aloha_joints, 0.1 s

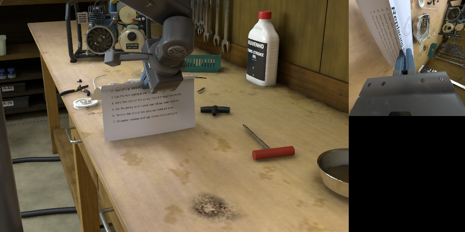R joints 34 28 92 58 66 -20, 454 -162 134, 52 58 -63, 42 47 78, 2. Camera -323 -558 379, 86 38 -35, 40 -92 -1
[0.586, 0.490, 1.604, 1.011, 1.144, -0.348, 0.02]

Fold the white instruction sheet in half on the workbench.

[0.629, 0.524, 1.614, 1.143, 1.207, -0.459, 0.00]
